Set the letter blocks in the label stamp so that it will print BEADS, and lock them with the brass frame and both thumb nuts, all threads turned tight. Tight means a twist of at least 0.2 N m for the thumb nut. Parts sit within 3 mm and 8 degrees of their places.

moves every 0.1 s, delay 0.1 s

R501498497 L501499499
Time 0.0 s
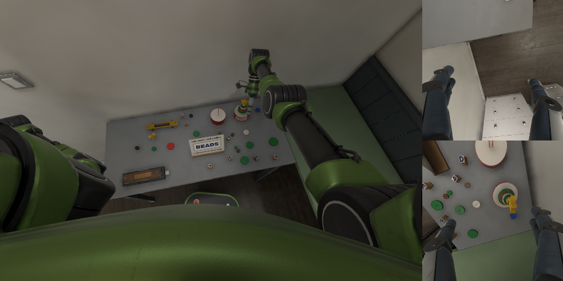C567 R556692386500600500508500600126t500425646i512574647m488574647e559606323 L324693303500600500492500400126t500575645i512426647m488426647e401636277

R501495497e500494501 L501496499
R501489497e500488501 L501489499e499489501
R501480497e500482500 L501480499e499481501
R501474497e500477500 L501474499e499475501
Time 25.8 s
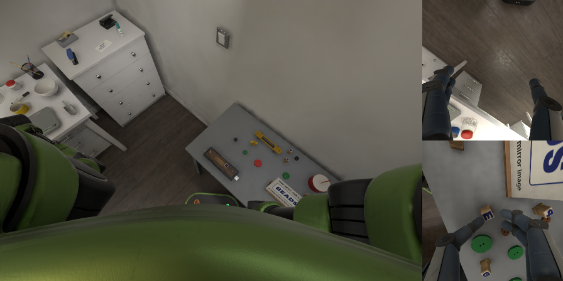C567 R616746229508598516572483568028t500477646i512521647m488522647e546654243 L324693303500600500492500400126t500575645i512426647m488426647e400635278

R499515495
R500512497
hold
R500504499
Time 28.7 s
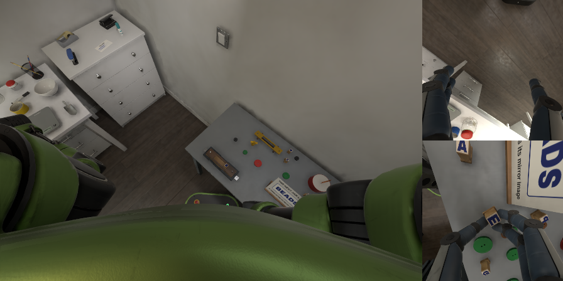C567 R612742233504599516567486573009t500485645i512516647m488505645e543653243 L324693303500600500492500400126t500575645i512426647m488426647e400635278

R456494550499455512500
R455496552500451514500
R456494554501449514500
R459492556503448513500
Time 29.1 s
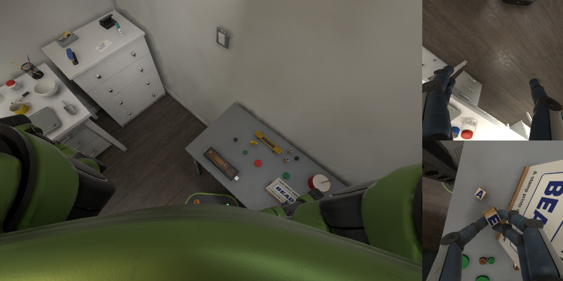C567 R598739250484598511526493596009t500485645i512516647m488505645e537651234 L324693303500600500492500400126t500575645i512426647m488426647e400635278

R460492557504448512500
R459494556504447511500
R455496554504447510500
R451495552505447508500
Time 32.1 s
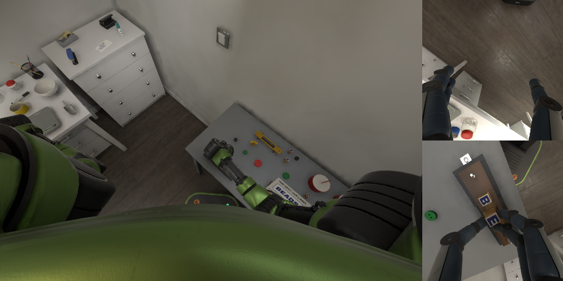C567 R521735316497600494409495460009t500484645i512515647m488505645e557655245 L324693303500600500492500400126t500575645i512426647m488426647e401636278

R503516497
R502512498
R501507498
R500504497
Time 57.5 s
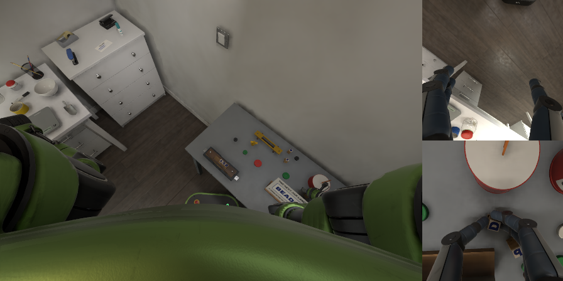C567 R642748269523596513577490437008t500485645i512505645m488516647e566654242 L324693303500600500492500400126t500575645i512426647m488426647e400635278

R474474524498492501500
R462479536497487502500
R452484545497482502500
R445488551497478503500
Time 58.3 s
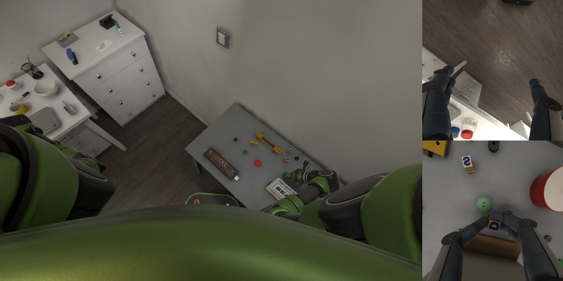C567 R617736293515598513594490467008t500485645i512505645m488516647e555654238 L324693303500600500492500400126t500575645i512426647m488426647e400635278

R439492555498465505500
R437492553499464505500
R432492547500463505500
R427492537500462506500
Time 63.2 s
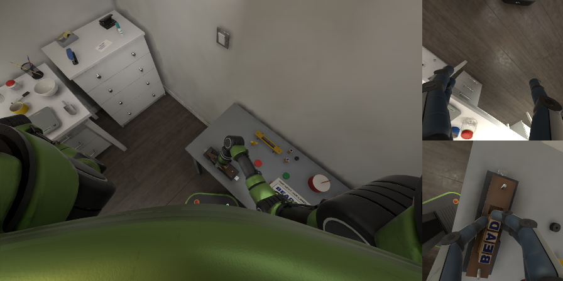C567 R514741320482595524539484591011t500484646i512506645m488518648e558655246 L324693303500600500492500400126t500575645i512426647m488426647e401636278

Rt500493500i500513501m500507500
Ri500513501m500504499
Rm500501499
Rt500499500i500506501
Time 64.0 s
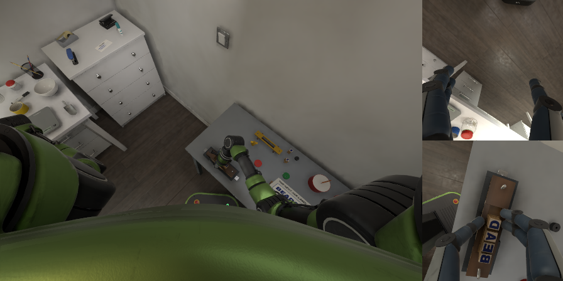C567 R514741320482595524539484591028t500477646i512522647m488522646e558655246 L324693303500600500492500400126t500575645i512426647m488426647e401636278

R518464499498506500500
R537464499496515501500
R556475500493526501500
R570489500490537502500
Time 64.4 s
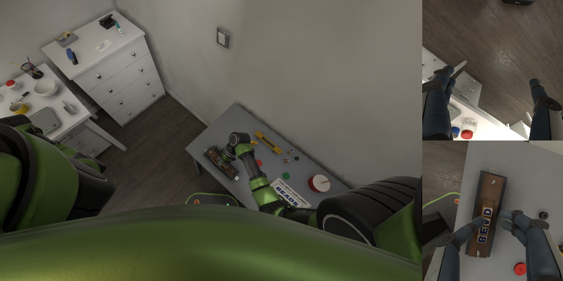C567 R521731320483596524547487587028t500477646i512522647m488522646e560655242 L324693303500600500492500400126t500575645i512426647m488426647e401636278

R576499501489545502500
R575504500489550501500
R572506500490553500500
R569506500491554499500
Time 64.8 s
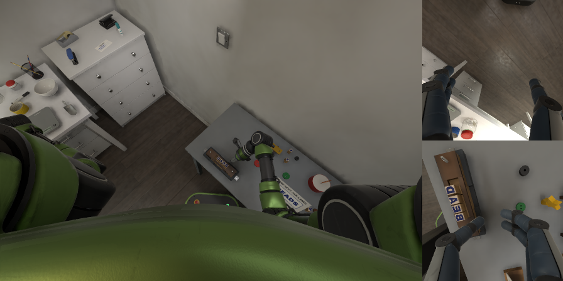C567 R545730320491598518583497556028t500477646i512522647m488522646e560655237 L324693303500600500492500400126t500575645i512426647m488426647e400636278

R567506500492554498500
R565506499493555498500
R564506499495555497500
R564506500496555495500
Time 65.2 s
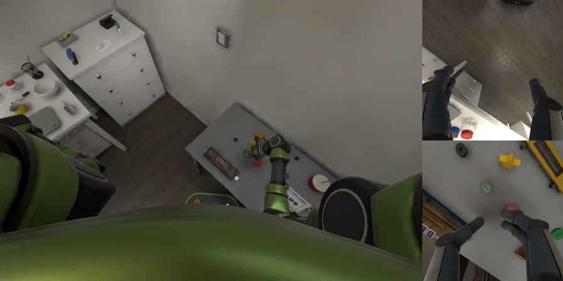C567 R566732321501599511600499500028t500477646i512522647m488522646e558654235 L324693303500600500492500400126t500575645i512426647m488426647e400635278

R564505500498555494500
R565505501499555493500
R567506500500555493500
R571506501502554492500
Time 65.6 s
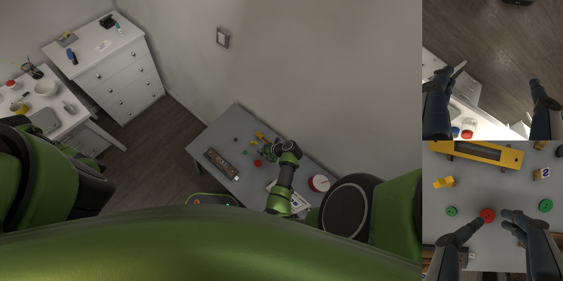C567 R586734321511599503582493443028t500477646i512522647m488522646e557654234 L324693303500600500492500400126t500575645i512426647m488426647e400635278

R575507501503553491500
R577510501504549490500
R575516501505544490500
R562520501504534491500
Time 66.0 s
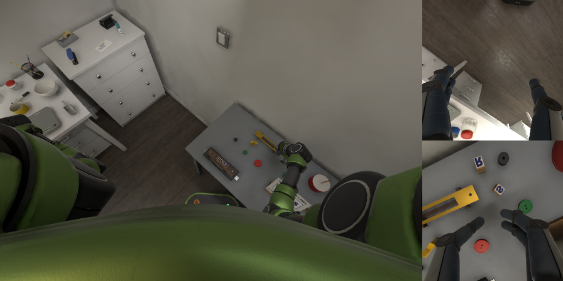C567 R610736321520598496538489408028t500477646i512522647m488522646e558655238 L324693303500600500492500400126t500575645i512426647m488426647e400635278

R541523500503522494500
R522519500
R509514499501505498500
R504508499
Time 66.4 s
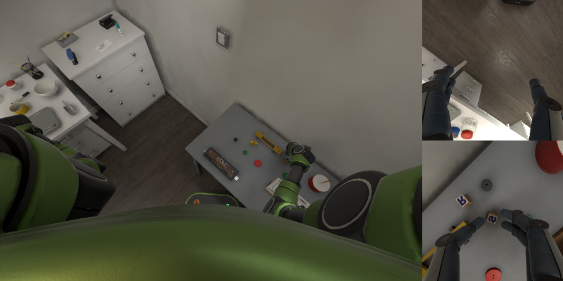C567 R622743321524597494514490401028t500477646i512522647m488522646e562655243 L324693303500600500492500400126t500575645i512426647m488426647e400635278

hold
hold
hold
hold
R500504499
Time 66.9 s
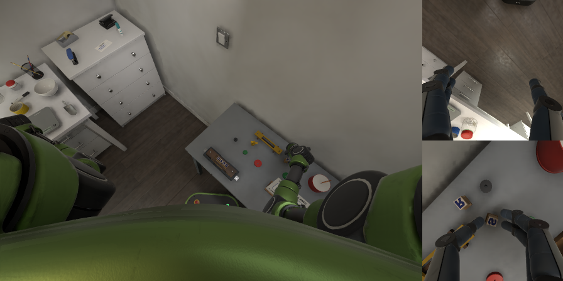C567 R623744321525597494512490401028t500477646i512522647m488522646e563655244 L324693303500600500492500400126t500575645i512426647m488426647e400635278

R500508499500501499500
R500514500500502499500
R500516500
R500515500500502500500
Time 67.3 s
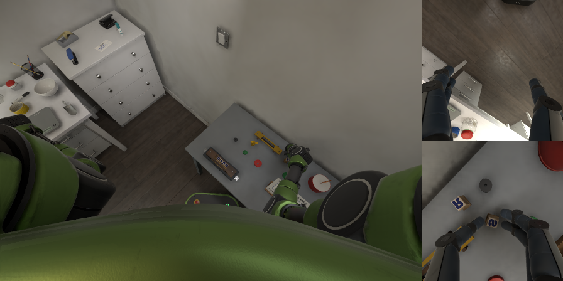C567 R623747321526596493511490401028t500477646i512522647m488522646e563655245 L324693303500600500492500400126t500575645i512426647m488426647e400635278

R500511500
R501507499
R501503499
hold
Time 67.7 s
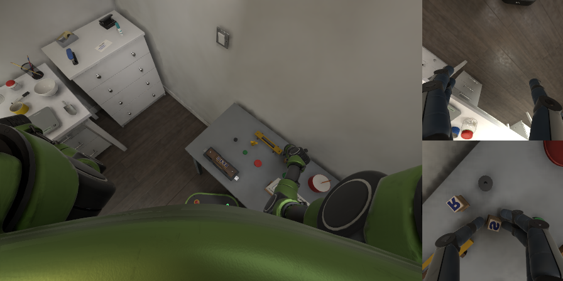C567 R623751321526596493510490401028t500477646i512522647m488522646e564654247 L324693303500600500492500400126t500575645i512426647m488426647e400635278

hold
Rt500504500i500496500m500496500
Rt500505500i500495500m500495500
Rt500505500i500495500m500495500
Rt500505500i500495500m500495500
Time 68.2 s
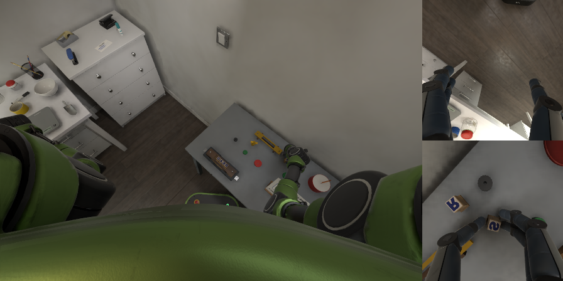C567 R623751321526596493510490401021t500481646i512518647m488518647e565654247 L324693303500600500492500400126t500575645i512426647m488426647e400635278

Rt500505500i500495500m500495500
Rt500505500i500495500m500495500
Rt500500499i500495500m500500499
Rt500499499i500495500m500500499
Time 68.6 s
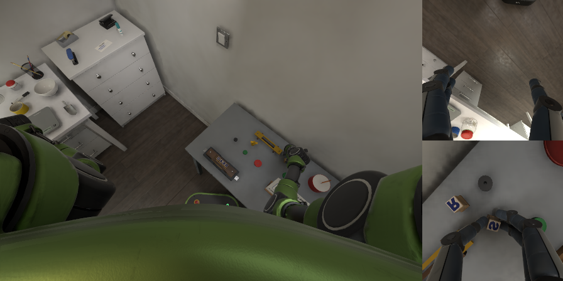C567 R623751321526596493510490401013t500484646i512513647m488516647e565654247 L324693303500600500492500400126t500575645i512426647m488426647e400635278

Ri500495500
Ri500495500
Ri500495500
Rt500503499i500498499m500498499
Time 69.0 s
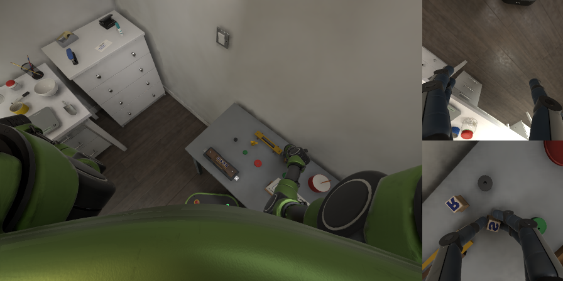C567 R623751321526596493510490401012t500483645i512507647m488517647e565654247 L324693303500600500492500400126t500575645i512426647m488426647e400635278

Rt500505498i500498498m500496499
hold
R501498499t500504499i500499499m500495499
R500494499
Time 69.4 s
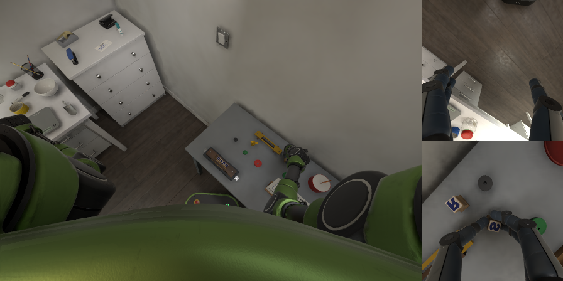C567 R623751321526596493510490401009t500485644i512504645m488517647e565654247 L324693303500600500492500400126t500575645i512426647m488426647e400635278

R500487499m500494498
R497479499500499500500
R485473500499494501500
R470471500497487503500
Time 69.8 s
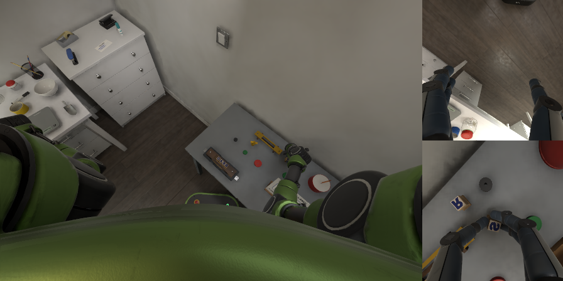C567 R622746321526596493510490401009t500485645i512504645m488516647e563655245 L324693303500600500492500400126t500575645i512426647m488426647e400635278

R451474500495476505500
R436479500493466507500
R427485501492457509500
R423488501491451510500
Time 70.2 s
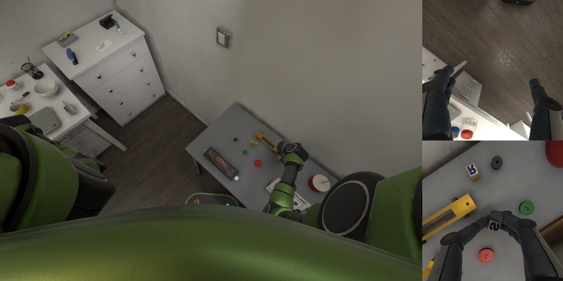C567 R606738322523597494537486408009t500485645i512504645m488516647e559655239 L324693303500600500492500400126t500575645i512426647m488426647e400635278

R424490501491448511500
R426491501492446511500
R429491501493445511500
R431491501494445511500
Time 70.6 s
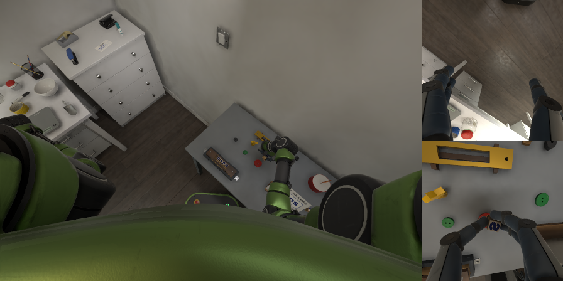C567 R582735323516599495582484444009t500485645i512504645m488516647e558655237 L324693303500600500492500400126t500575645i512426647m488426647e400635278

R433491501495444511500
R433491501496444511500
R432491501497444510500
R431491501498444510500
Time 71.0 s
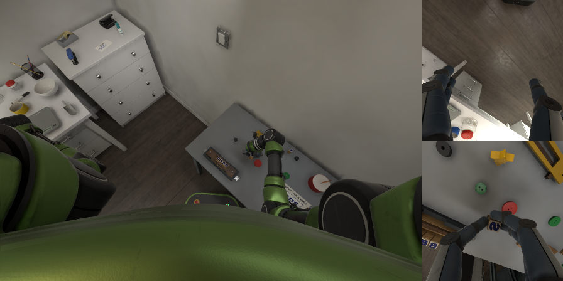C567 R560732323508600497600492503009t500485645i512504645m488516647e560655242 L324693303500600500492500400126t500575645i512426647m488426647e400635278

R428491501499444510500
R425491501500445509500
R423491501501447509500
R423491501501451508500
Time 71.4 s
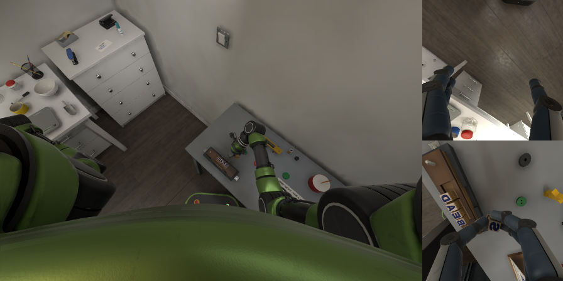C567 R537730324500600499580500559009t500485645i512504645m488516647e559654250 L324693303500600500492500400126t500575645i512426647m488426647e400636278

R429494501502459507500
R439499500502468506500
R455506500501478504500
R470511499501486503500
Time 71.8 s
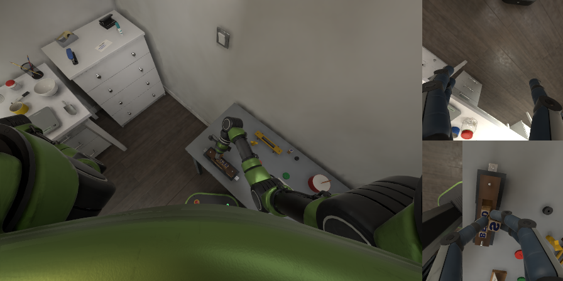C567 R515728325494600500547503588009t500485645i512504645m488516647e554653260 L324693303500600500492500400126t500575645i512426647m488426647e401636278

R484511499500492502500
R493509499
R498506499
hold
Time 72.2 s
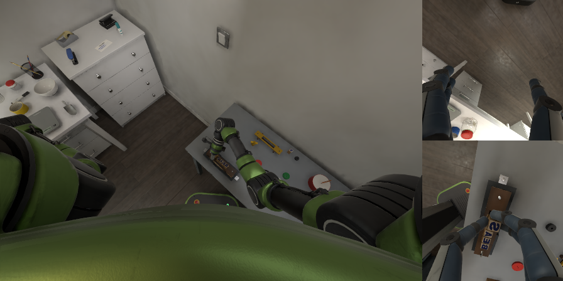C567 R509732325492600499538504592009t500485645i512504645m488516647e551651264 L324693303500600500492500400126t500575645i512426647m488426647e401636278

hold
hold
hold
R501506500502499500500
R502512500503498499500
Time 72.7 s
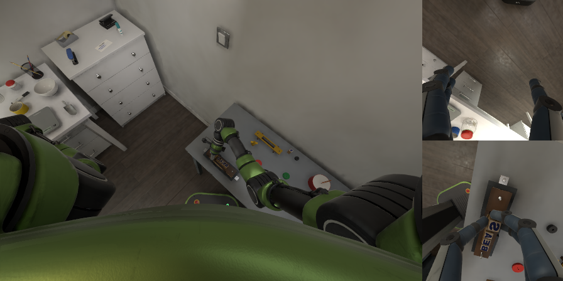C567 R509733325492600499538504592009t500485645i512504645m488516647e551651265 L324693303500600500492500400126t500575645i512426647m488426647e401636278

R502516499
R503516498
R503513497
R503509497
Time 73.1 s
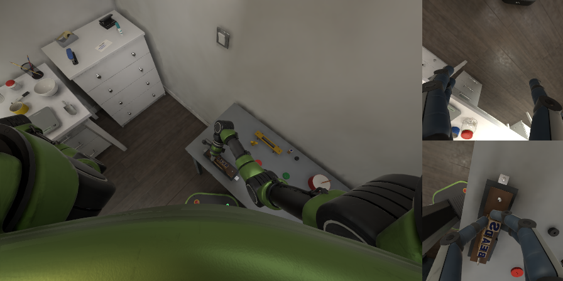C567 R510737325493600502537501593009t500485645i512504645m488516647e550651265 L324693303500600500492500400126t500575645i512426647m488426647e401636278

R502506498
hold
R501502500
R501501501
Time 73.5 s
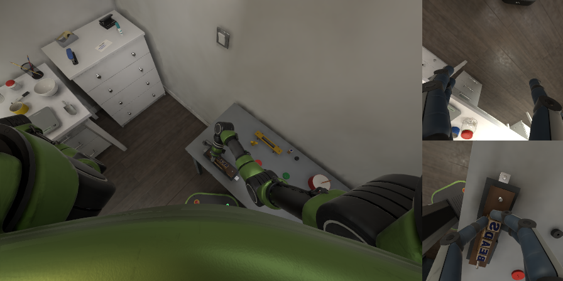C567 R510740325493600502537501593009t500485645i512504645m488516647e550651266 L324693303500600500492500400126t500575645i512426647m488426647e401636278

R501501503
R501501503501499500500
R501502500506499501500
R501503497511500503500
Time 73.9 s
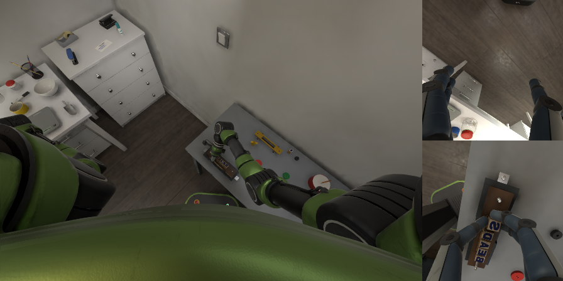C567 R510740326493600502536501593008t500485645i512504645m488516646e550650267 L324693303500600500492500400126t500575645i512426647m488426647e401636278

R502504493515500504500
R503504492516500504500
R503503493513500505500
R503503494510500505500
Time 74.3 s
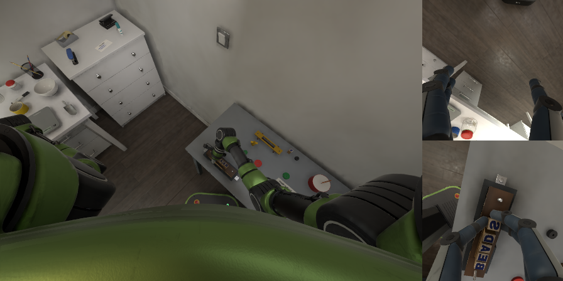C567 R510741325489598517536488592008t500485645i512504645m488516646e553653258 L324693303500600500492500400126t500575645i512426647m488426647e401636278

hold
hold
hold
hold
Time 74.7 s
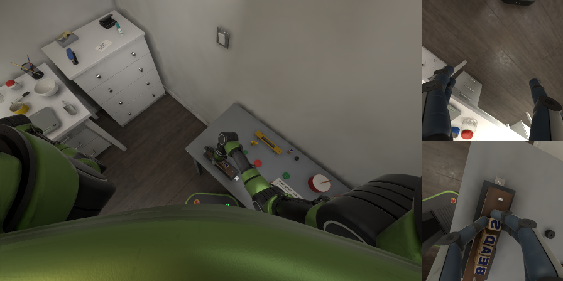C567 R510742324486596524537483591009t500485645i512505645m488516646e555654252 L324693303500600500492500400126t500575645i512426647m488426647e401636278

hold
R501500499501501501500
R501499500502501503500
R500499500503501504500
R500499500504501505500
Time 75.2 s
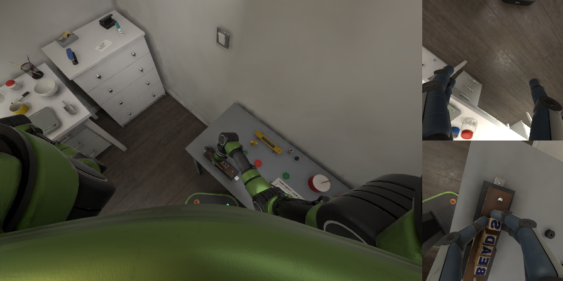C567 R510742324485596525538482591009t500485645i512505645m488516646e556654252 L324693303500600500492500400126t500575645i512426647m488426647e401636278

R500500499505500506500t500501500
R502500498507500508500
R502501497508500509500
R503502497508500509500m500495499
